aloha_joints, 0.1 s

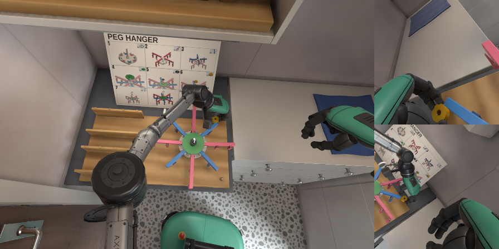R joints 107 49 -88 115 -97 69 -140, 450 -67 360, -1 0 -100, 86 50 -1, 10, tips 15 34 124, 24 59 125, 7 59 125, -10 40 66, -21 39 59. L joints 74 27 -90 51 114 -50 -57, 600 125 72, -1 2 -100, -39 92 2, 22, tips 15 -30 124, 24 -67 125, 6 -66 125, -10 -42 56, -22 -41 51. Torso joints 396. Base. Camera 256 215 747, 40 2 -92, 18 -98 6
[1.288, 0.473, -1.576, 0.885, 1.988, -0.879, -0.998, 0.22, 0.015, -0.030, 0.124, 0.024, -0.067, 0.125, 0.006, -0.066, 0.125, -0.010, -0.042, 0.056, -0.022, -0.041, 0.051, 1.861, 0.852, -1.532, 2.013, -1.697, 1.207, -2.437, 0.10, 0.015, 0.034, 0.124, 0.024, 0.059, 0.125, 0.007, 0.059, 0.125, -0.010, 0.040, 0.066, -0.021, 0.039, 0.059, 0.396, 0.000, 0.000, 0.000]

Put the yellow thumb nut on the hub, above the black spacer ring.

[1.330, 0.508, -1.571, 0.951, 1.966, -0.907, -0.939, 0.07, 0.017, -0.048, 0.118, 0.023, -0.056, 0.122, 0.005, -0.057, 0.121, -0.011, -0.043, 0.056, -0.021, -0.041, 0.052, 1.861, 0.852, -1.532, 2.013, -1.697, 1.207, -2.437, 0.10, 0.015, 0.034, 0.124, 0.024, 0.059, 0.125, 0.007, 0.059, 0.125, -0.010, 0.040, 0.066, -0.021, 0.039, 0.060, 0.396, 0.000, 0.000, 0.000]
